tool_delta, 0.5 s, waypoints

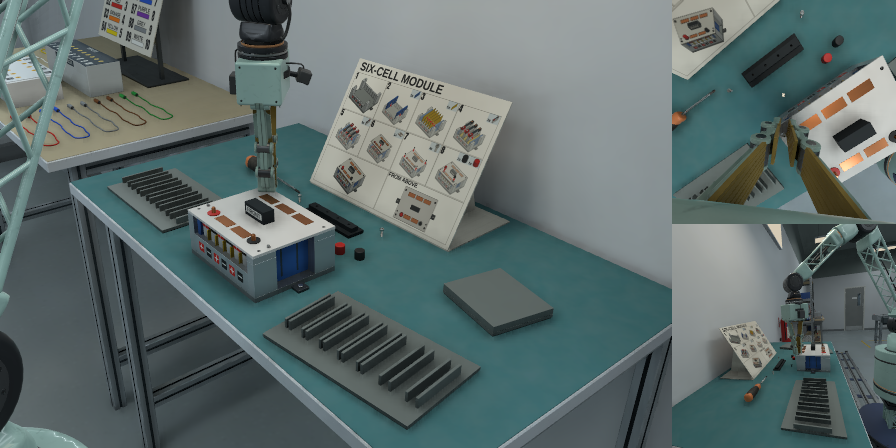R -132 554 1249, -1 100 -1, -7 -1 -100, 13. Camera 668, 0 46 89, 100 0 0

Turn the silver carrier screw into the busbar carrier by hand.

R473502501501501500499
